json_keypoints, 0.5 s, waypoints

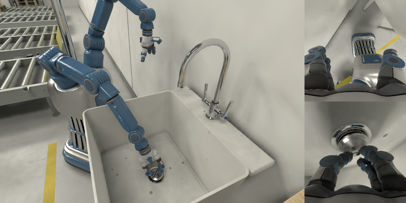R 692 -329 591, 54 -18 -82, 66 69 29, 11, tips 0 -17 115, 16 18 118, -15 15 116. L 451 143 999, 0 0 -100, 0 -100 0, 115, tips 0 72 116, 15 -71 117, -15 -71 117. Camera 838 -772 1361, -29 76 -59, 93 37 1
{"right": {"points": [627.2, -307.8, 689.9, 682.1, -340.1, 587.0, 702.5, -318.9, 595.8], "thumb": [0.0, -16.7, 115.4], "index": [15.8, 18.5, 117.7], "middle": [-15.3, 14.7, 116.3]}, "left": {"points": [451.1, 142.5, 1118.7, 451.0, 75.2, 998.7, 451.0, 209.8, 998.7], "thumb": [0.0, 72.0, 115.6], "index": [15.2, -70.7, 117.3], "middle": [-15.2, -70.7, 117.3]}}

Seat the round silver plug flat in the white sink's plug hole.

{"right": {"points": [627.7, -308.9, 681.9, 686.2, -337.4, 580.6, 699.5, -323.6, 586.4], "thumb": [0.0, -14.2, 114.3], "index": [14.0, 12.9, 115.0], "middle": [-15.3, 14.8, 116.4]}, "left": {"points": [450.9, 142.5, 1118.7, 450.9, 75.3, 998.7, 450.9, 209.9, 998.8]}}
